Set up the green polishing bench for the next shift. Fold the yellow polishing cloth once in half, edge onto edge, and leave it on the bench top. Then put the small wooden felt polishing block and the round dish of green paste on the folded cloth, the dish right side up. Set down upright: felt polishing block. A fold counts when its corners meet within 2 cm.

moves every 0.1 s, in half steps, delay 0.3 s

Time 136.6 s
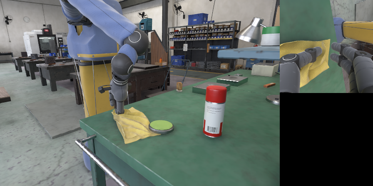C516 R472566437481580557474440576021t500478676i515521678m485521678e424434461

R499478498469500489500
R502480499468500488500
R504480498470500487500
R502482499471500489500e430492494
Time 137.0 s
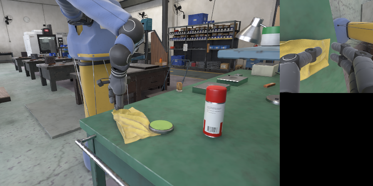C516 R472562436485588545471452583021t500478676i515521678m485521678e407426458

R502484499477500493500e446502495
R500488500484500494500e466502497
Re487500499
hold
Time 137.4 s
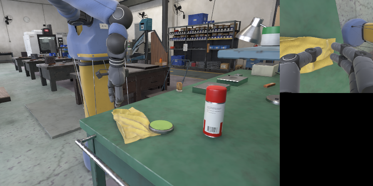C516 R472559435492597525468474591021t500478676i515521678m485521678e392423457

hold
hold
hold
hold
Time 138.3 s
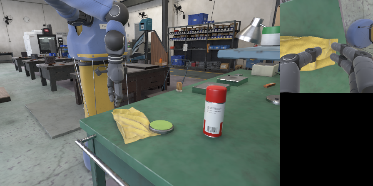C516 R473558434493598520468479592021t500478676i515521678m485521678e390422457

R500504509498498495500
R499514518494494487500e458532494
R496526526494490481500e431548493
R495534528492488477500e429546496
R499534522494490481500
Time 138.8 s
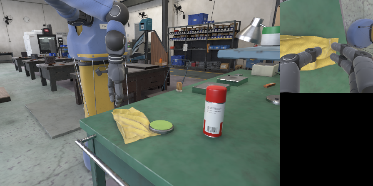C516 R473559435496598519466481592021t500478676i515521678m485521678e385424457

R501530513497494488500
R504528505
R504528500
R502522499499500498500
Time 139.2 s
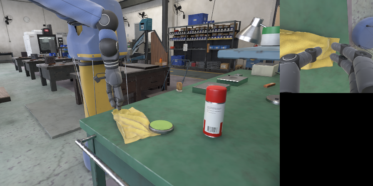C516 R473567439507599514457490590021t500478676i515521678m485521678e375431457

R500516500
Rt500502500i500498500m500498500
R499500503t500505499i500495499m500495499
Rt500509497i500492498m500492498
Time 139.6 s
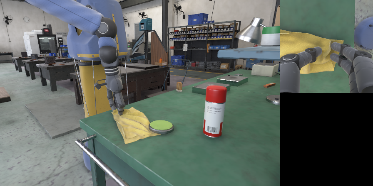C516 R473573439508599514457491590021t500478676i515521678m485521678e375434456

Rt500507498m500494498
Rt500503499i500497499m500497499
Rt500501500i500499500m500499500
hold
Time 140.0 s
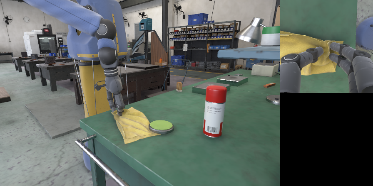C516 R473573438509599514457491590009t500484674i515516677m485515677e375434456

R499498507t500496501i500504501m500504501
R498498510497500499500t500485503i500514502m500514502
R496496511t500477503i500522502m500522502
R496498511t500478502i500522502m500520501
R497500508497502499500t500480501i500516500
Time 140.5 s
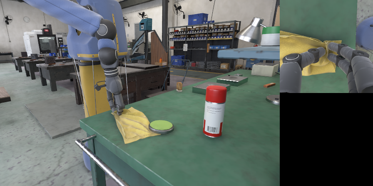C516 R473573439509599514457491590008t500485674i515515676m485515676e375434456

R497502508t500485501i500506500
R497502508t500488501
R497500508500500500500
R499502507
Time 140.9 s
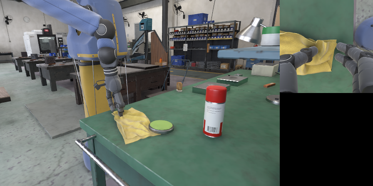C516 R472573440510599512457493590052t500463676i515538678m485536678e372434457

R499502507500500500500t500496501
R497502508500500500500t500498501
R497502508500500500500t500500501
Rt500502500
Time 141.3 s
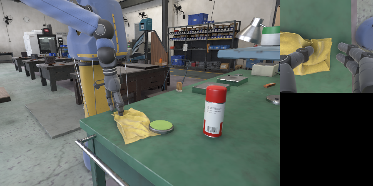C516 R472573441510599511457494590059t500456676i515538678m485537678e371434457

Rt500504500
Rt500505500
R500500504t500505500
Rt500505500
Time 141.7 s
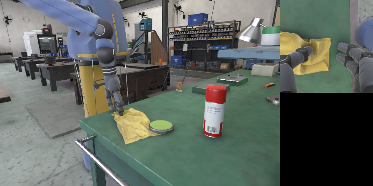C516 R472573442511599510457496590060t500455677i515538678m485537678e370434457

Rt500505500
hold
Rt500503500
hold
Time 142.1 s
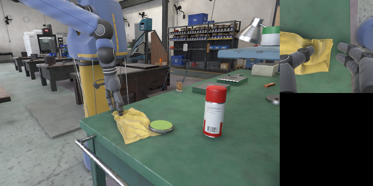C516 R472573442511599510457495590055t500460677i515538678m485537678e370434457

R498500505
R494500511
R492490512
R495470509
R502454499499504503500t500499500e503480501
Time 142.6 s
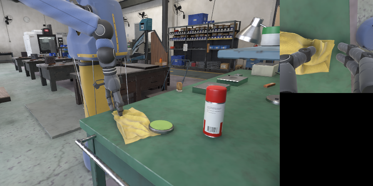C516 R471573443511599510457495590053t500462677i515538678m485537678e370434457

R506452489498508505500e518472501
R512456477496516511500e532474499
R515458465496524515500t500499500
R516460462496526515500
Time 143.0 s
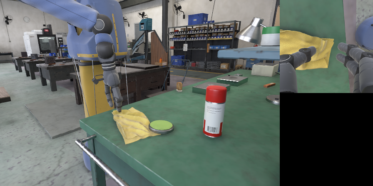C516 R471566442509599509460495592053t500462677i515538678m485537678e369430457

R513470470495522513500
R506480484495514509500
R500490496
hold
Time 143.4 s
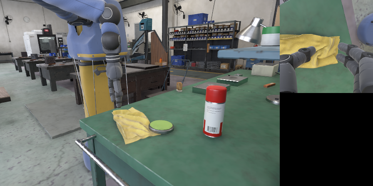C516 R474558435501600506477495597054t500461677i515538678m485537678e378426457

hold
hold
R507498490500506500500t500508500i500492500m500492500
R512498477500514500500t500512500i500488500m500488500
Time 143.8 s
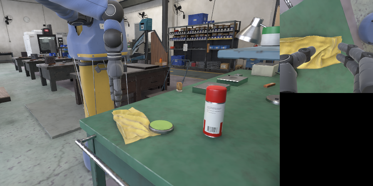C516 R474557434500600505479495598054t500461677i515538678m485537678e379425457

R515500460498522501500t500511500i500488500m500488500
R521500447498528501500t500504499i500497499m500497499
R525500439498532501500t500502500i500498500m500498500
R525500437496534500500t500504499i500497499m500497499e546516500
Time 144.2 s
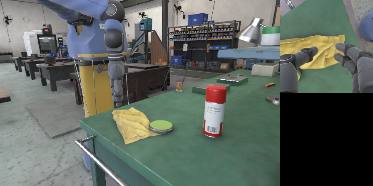C516 R476558428500600505489495599034t500471677i515528678m485528678e382427457

R525502437496536500500t500509498i500493499m500493499e548516501
R525500437496534500500t500501500i500499500m500499500
R525500437496534500500t500505499i500496500m500496500
R523500438496534500500t500496501i500502501m500502501
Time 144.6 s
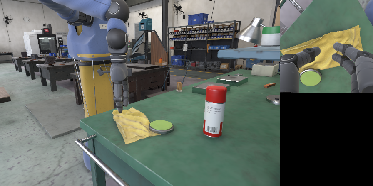C516 R481559414500600504514496599026t500476676i515524677m485524677e391429456

R525500437496534500500
R525500439496534500500
R526502440496534502500t500498501
R523500442496532502500
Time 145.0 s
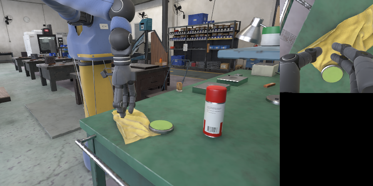C516 R485560399501600502539498592025t500476676i515524678m485523678e401434457

R517500455496524500500
R512498468496518500500
R505496487
hold
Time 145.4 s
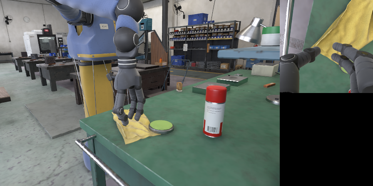C516 R490561387501600501558499581028t500474677i515524678m485524678e414439459

R500494504
hold
Rt500496500i500504500m500505500
R498500505499494498500t500487500i500513500m500513500
